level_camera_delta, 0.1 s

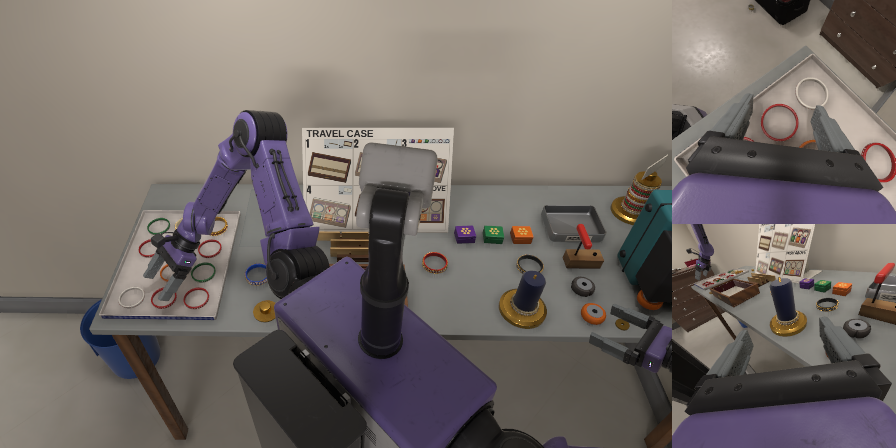R 576 980 641, -69 21 69, 71 0 71, 94. L -477 1032 812, -57 68 -45, -62 1 79, 82. Base. Camera 1858, -2 71 70, 100 2 0

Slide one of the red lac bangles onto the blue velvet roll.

R501501500 L498526500500500500500 B500500500
